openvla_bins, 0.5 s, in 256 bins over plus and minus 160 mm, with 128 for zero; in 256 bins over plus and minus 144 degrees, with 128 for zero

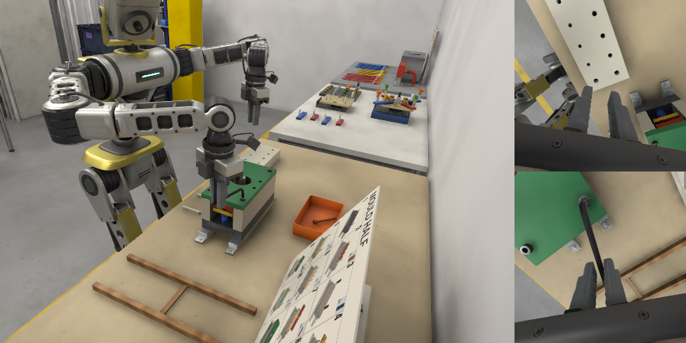R -90 68 765, -6 88 47, 68 38 -62, 11. L -14 -176 1136, -7 88 47, 49 44 -75, 22. Base. Camera 1436, 6 -88 -47

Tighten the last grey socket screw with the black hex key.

115 116 142 127 143 136 1 128 128 128 128 128 128 50 128 128 128
